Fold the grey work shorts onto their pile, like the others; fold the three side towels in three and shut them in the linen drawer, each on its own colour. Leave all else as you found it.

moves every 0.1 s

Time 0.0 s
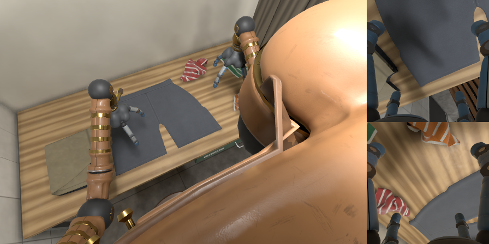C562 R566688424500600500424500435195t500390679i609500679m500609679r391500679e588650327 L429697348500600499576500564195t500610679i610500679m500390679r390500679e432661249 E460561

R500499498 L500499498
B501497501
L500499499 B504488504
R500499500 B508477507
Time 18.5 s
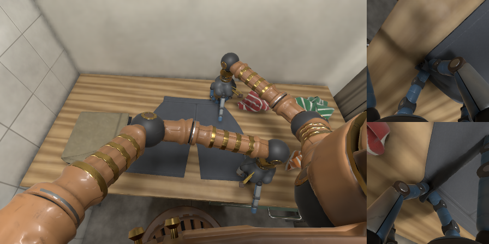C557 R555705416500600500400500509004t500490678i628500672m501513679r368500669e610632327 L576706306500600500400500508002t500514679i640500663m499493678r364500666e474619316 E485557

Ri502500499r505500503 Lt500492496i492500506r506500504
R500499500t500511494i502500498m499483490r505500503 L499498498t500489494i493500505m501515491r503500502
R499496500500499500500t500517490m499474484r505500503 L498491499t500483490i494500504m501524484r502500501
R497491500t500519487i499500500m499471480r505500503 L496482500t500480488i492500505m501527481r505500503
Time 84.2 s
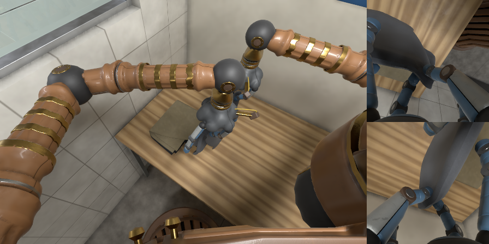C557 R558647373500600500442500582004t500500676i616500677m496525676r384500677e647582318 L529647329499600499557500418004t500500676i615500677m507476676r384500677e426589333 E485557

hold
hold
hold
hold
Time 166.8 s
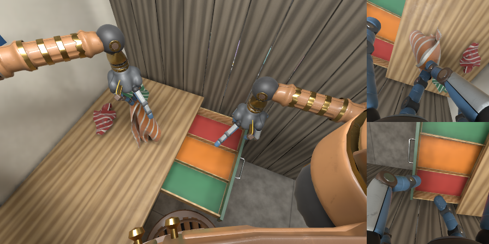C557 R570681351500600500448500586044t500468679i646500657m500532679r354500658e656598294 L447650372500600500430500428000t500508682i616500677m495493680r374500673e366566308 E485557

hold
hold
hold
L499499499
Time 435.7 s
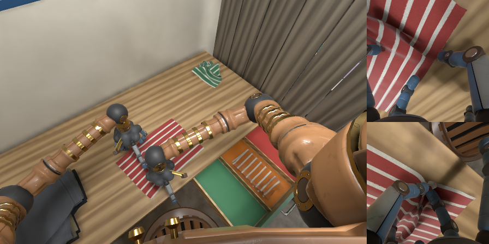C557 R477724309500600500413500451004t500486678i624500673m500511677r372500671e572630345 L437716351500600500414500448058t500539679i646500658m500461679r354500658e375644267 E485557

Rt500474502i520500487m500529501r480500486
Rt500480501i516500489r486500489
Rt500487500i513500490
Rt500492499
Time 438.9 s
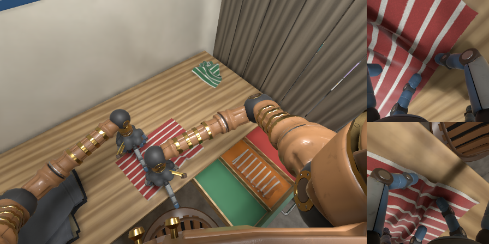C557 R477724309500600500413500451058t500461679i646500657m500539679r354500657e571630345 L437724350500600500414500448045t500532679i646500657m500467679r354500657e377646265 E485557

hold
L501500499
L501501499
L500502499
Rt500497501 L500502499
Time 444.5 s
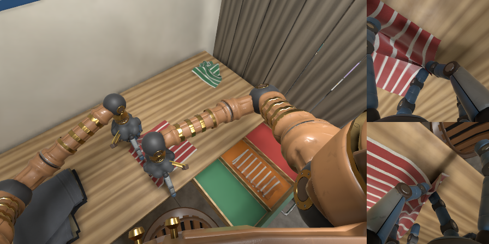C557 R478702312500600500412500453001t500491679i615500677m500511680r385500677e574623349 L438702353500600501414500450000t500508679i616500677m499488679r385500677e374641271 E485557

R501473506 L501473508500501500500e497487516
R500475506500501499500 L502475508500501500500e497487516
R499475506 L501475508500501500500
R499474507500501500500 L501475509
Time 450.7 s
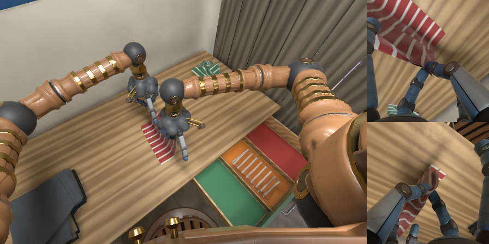C558 R494676343500600499408499461001t500491679i615500677m500511680r385500677e598600353 L459675388500600500409500459000t500508679i615500677m499488679r385500677e386603313 E485557

R515518510 L514519510
R515519510 L514518509e520504509
R515519510 L514517510e520503509
R514519510 L513518510e521505508
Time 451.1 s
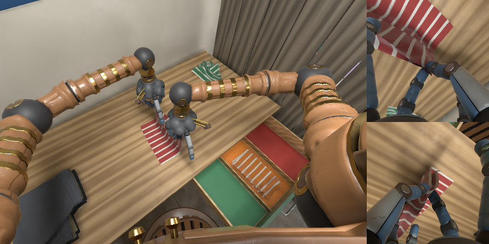C558 R501685348500600499408499461001t500491679i615500677m500511680r385500677e604603349 L465684393500600500409500459000t500508679i615500677m499488679r385500677e394605317 E485557

R513518509 L513519509
R510513507 L510514507
R507508502 L507510504
R503503500 L503504501
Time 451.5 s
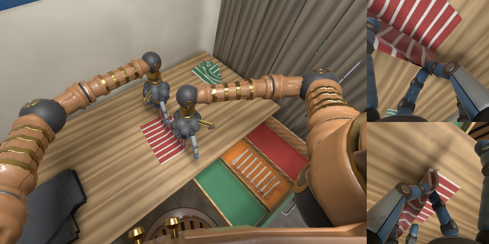C558 R505692351500600499408499461001t500491679i615500677m500511680r385500677e608604346 L470692397500600500409500459000t500508679i615500677m499488679r385500677e401608319 E485557

hold
L499499498
hold
hold
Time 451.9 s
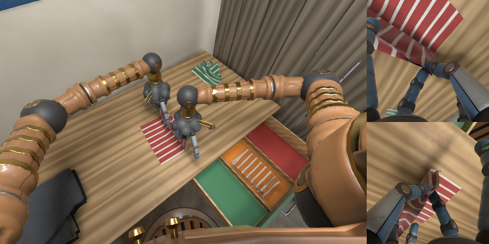C558 R506692351500600499408499461001t500491679i615500677m500511680r385500677e609604346 L470692397500600500409500459000t500508679i615500677m499488679r385500677e401608319 E485557

hold
L499498499
hold
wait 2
L499499498
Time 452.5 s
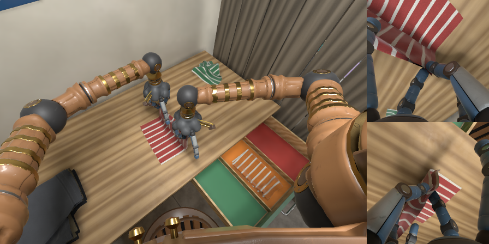C558 R506692351500600499408499461001t500491679i615500677m500511680r385500677e609604346 L470692397500600500409500459000t500508679i615500677m499488679r385500677e401608319 E485557

R499499499
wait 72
R499500498 L499499499
R498502499 L500501501
R497504501501501499500 L500504503500501500500
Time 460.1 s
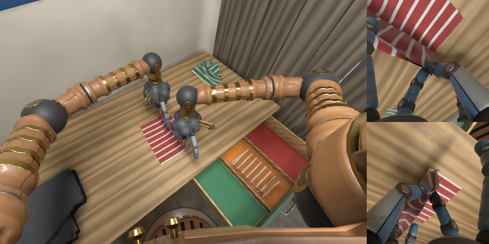C557 R505692352500600499408500462000t500491679i615500677m501511680r385500677e608605346 L470693398500600500409500459000t500508679i615500677m499488679r385500677e401608319 E485557

R496508502501503499500 L501508505500503500500
R495511503501503499500 L501511506501503500500
R492512502502503498500 L497512505502503498500
R490513500503503497500 L493512503502503497500
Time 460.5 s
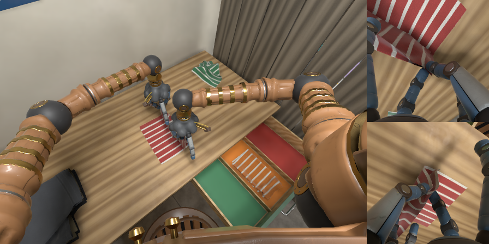C558 R502698353502600502406503466000t500491679i615500677m501511680r385500677e604608347 L469698401502600501407502463000t500508679i615500677m499488679r385500677e404610319 E485557

R488512496503502496500 L491512500503502496500
R487510494503502495500 L491511497504501495500
R487508493504502495500 L490510494504501494500e484509488
R488508493504501495500 L489510493504501494500
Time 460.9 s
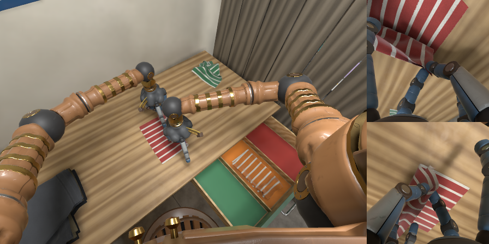C558 R498703351510599506405511469000t500491679i615500677m501511680r385500677e594611349 L466703400509599506407511466000t500508679i615500677m499488679r385500677e398614314 E485557

R487509493504501495500 L490509493504501495500
R486510492504501495500 L490509493503501495500
R487509491503501495500 L490508493503501495500
R490508491503501495500 L490508494503501495500
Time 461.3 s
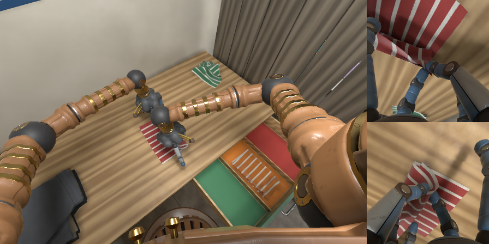C558 R492707349518598511406520472000t500491679i615500677m501511680r385500677e582615352 L462708397517598511407520468000t500508679i615500677m499488679r385500677e391620307 E485557

R492506492503500496500 L491506494503501496500
R494505494502500497500 L493504495502501497500
R497502497 L497501497501500498500
hold
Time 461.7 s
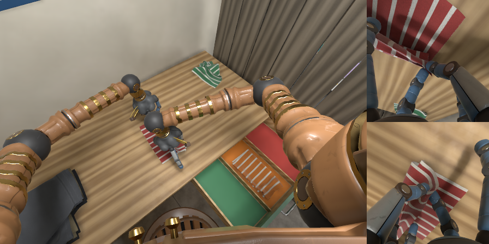C557 R491709347521597513407524472000t500491679i615500677m501511680r385500677e576617352 L460709396521597513408524469000t500508679i615500677m499488679r385500677e387623302 E485557

hold
hold
hold
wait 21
R499497499 L499497499
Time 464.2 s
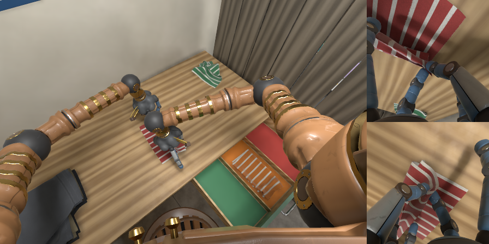C557 R491709347521597513407524472000t500491679i615500677m501511680r385500677e576617352 L460709396521597513408524469000t500508679i615500677m499488679r385500677e387623302 E485557

R498493499 L498493498
R497490499500499500500e496493505 L496489497500499500500
R496488498500498500500 L494487496
R495488496 L492488496500499500500
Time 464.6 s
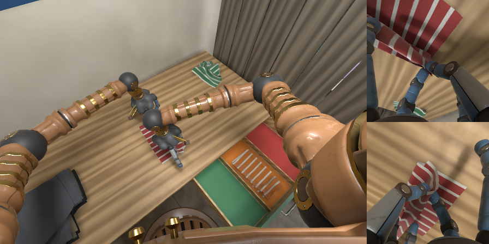C558 R489705347521597513407524471000t500491679i615500677m501511680r385500677e575614354 L458705395521597513408524468000t500508679i615500677m499488679r385500677e384622301 E485557

R494490495501499499500 L492490495501499499500
R492494494502500497500 L492494493501499498500
R490499492502500497500 L491499492502500497500
R490504491502500496500 L490503492502501496500e490505487
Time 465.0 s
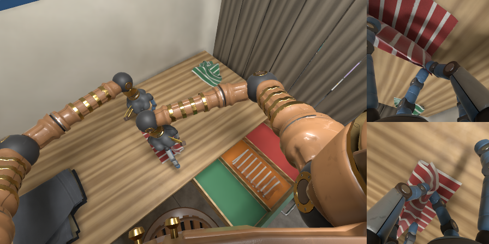C557 R486703345524596515408527471000t500491679i615500677m501511680r385500677e569614355 L454703393523596516409527468000t500508679i615500677m499488679r385500677e379623297 E485557

R491507491502501496500 L491506492502501496500e491505488
R491508492502501497500 L492508493502501497500e494508488
R492508494503501497500 L494509494502500497500e497509488
R494507495502500498500 L497507496502500497500
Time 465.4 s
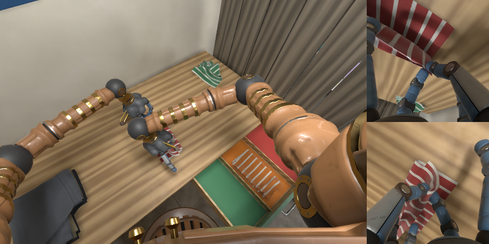C557 R482706342529594518410533473000t500491679i615500677m501511680r385500677e560617354 L451707391529594518411533470000t500508679i615500677m499488679r385500677e376626290 E485557

R497506496501500498500 L497505496
L499502497
hold
hold
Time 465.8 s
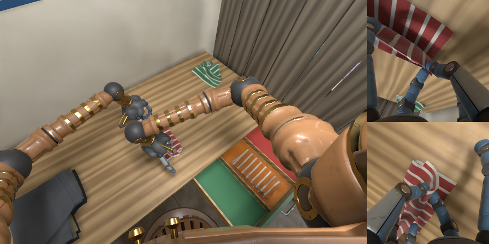C557 R481708341531593519410535474000t500491679i615500677m501511680r385500677e557618353 L450708390530593519411535470000t500508679i615500677m499488679r385500677e375628288 E485557

hold
L501499499
hold
L502500499
R502500499
L501499499
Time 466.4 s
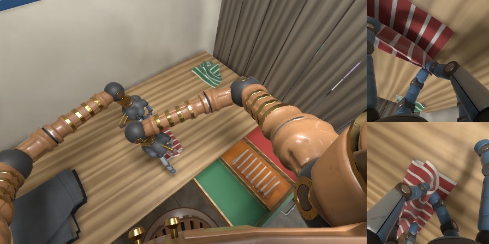C557 R481708341531593519410535473000t500491679i615500677m501511680r385500677e557618353 L450709390530594519411535470000t500508679i615500677m499488679r385500677e376628289 E485557

R501499499
hold
L501498499
R504496501499500502500 L503495502499500501500
R508492502498499504500 L506491504498500503500
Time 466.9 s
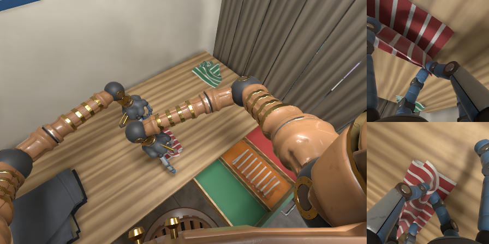C557 R482707341530594518410534473000t500491679i615500677m501511680r385500677e559617354 L451708390529594518411534470000t500508679i615500677m499488679r385500677e376627290 E485557

R513487505497499506500 L511487507497499506500
R515484508496499507500 L514484508496499507500
R517484510495499508500 L516483508496499507500
R518485511495498507500 L515485508496498507500
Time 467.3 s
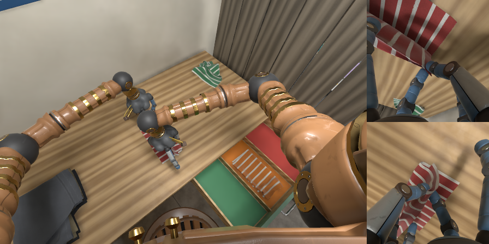C557 R487701345520597513407523470000t500491679i615500677m501511680r385500677e574614354 L455702394520597513409524467000t500508679i615500677m499488679r385500677e381621300 E485557

R518486511496498506500 L514486509496498506500
R517487511497499504500 L514487509497499505500
R517489511497499504500e528488498 L515488509498499504500
R518491510497498504500 L516490509498498504500
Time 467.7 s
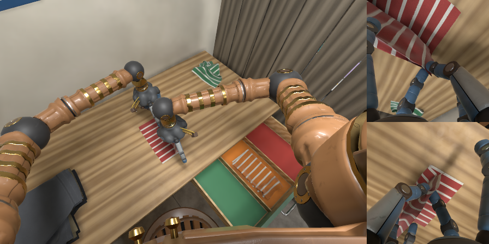C558 R494696350512599508407514466000t500491679i615500677m501511680r385500677e589609353 L462696398513599509408515464000t500508679i615500677m499488679r385500677e389615310 E485557

R519495513497499503500 L517494511498499504500e528487523
R519499514498500503500 L518500512498500504500e531489521
R517504513498500503500 L516506512499499503500e530494517
R514509511 L513510509499499502500
